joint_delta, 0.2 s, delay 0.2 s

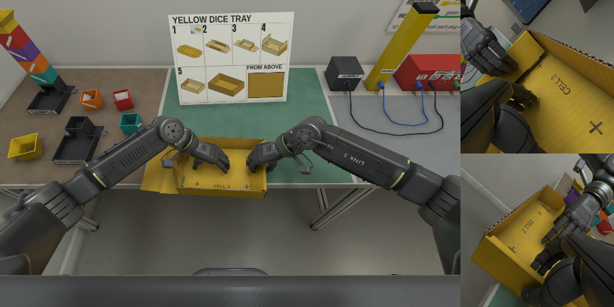R joints 42 43 -65 101 -101 57 137, 435 -94 840, 1 -1 -100, 6 100 -1, 24, tips 13 22 104, 17 59 105, 4 59 105, -11 57 102, -23 57 92. L joints 37 31 -56 88 78 -66 -60, 454 62 813, 1 -2 -100, 10 100 -2, 81, tips 13 11 103, 18 -89 104, 3 -90 105, -11 -90 102, -24 -88 86. Torso joints 769. Base. Head 0 57. Camera 121 0 1425, 54 0 -84, 0 -100 0

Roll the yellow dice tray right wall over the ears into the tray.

R498501498490504502492480t500508499i500494499m500495499r500497499l500498500 L503497494494491497506499t500499500i500499500m500506502r500500500 B500500500 E500500
